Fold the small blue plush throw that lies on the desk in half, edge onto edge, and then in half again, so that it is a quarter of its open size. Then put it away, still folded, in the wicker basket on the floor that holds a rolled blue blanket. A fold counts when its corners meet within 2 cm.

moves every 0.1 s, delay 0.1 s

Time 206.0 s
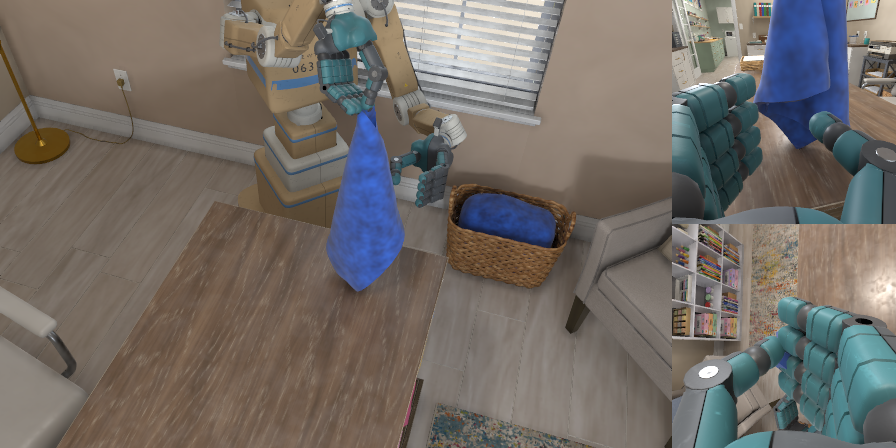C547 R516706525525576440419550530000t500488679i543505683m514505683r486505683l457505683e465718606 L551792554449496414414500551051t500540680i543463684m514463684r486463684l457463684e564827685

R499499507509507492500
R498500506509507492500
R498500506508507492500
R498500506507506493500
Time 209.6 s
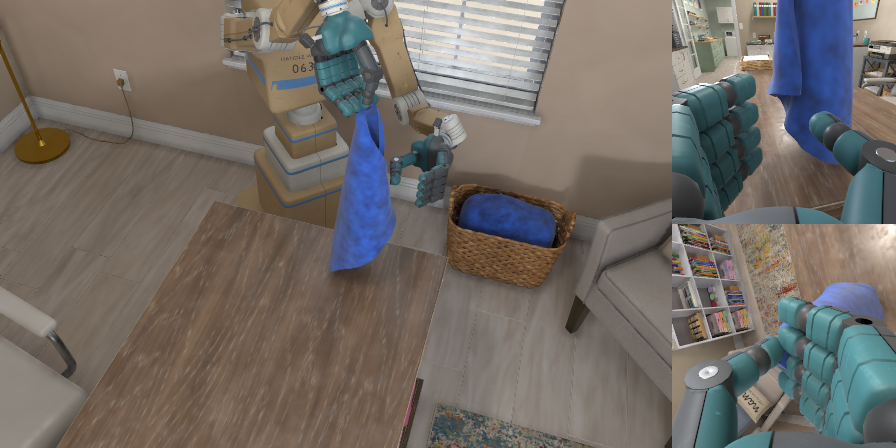C547 R516707527529582450432555549000t500488679i543505683m514505683r486505683l457505683e463711609 L551792554449496414414500551051t500540680i543463684m514463684r486463684l457463684e564827685

hold
hold
hold
hold
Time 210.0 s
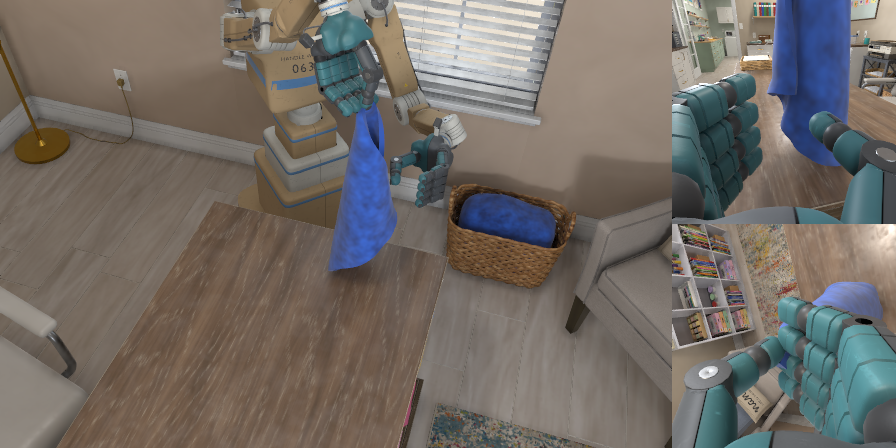C547 R516707527529582450432555549000t500488679i543505683m514505683r486505683l457505683e463711609 L551792554449496414414500551051t500540680i543463684m514463684r486463684l457463684e564827685

hold
hold
hold
hold
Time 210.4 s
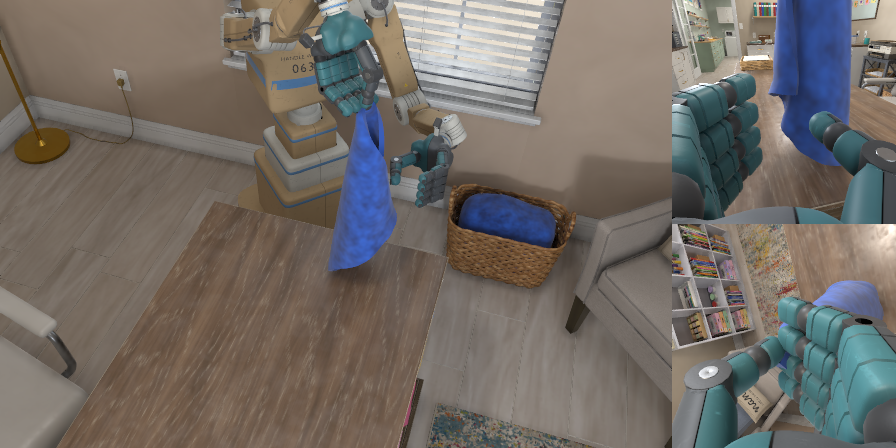C547 R516707527529582450432555549000t500488679i543505683m514505683r486505683l457505683e463711609 L551792554449496414414500551051t500540680i543463684m514463684r486463684l457463684e564827685

hold
hold
hold
hold
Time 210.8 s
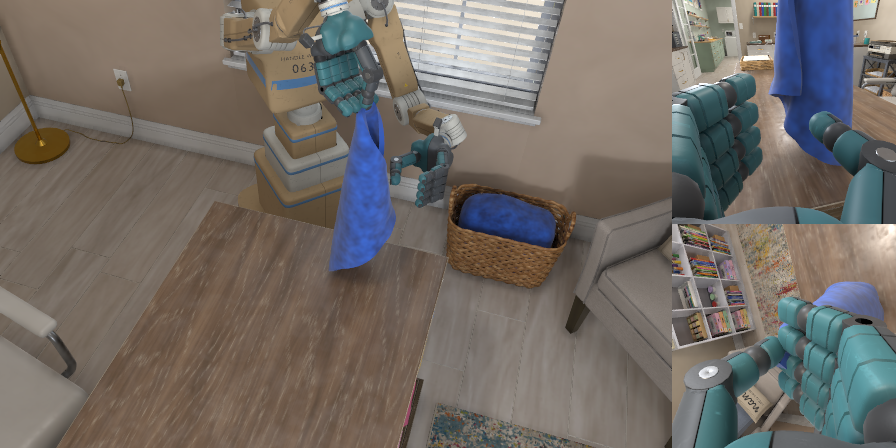C547 R516707527529582450432555549000t500488679i543505683m514505683r486505683l457505683e463711609 L551792554449496414414500551051t500540680i543463684m514463684r486463684l457463684e564827685

hold
hold
hold
hold
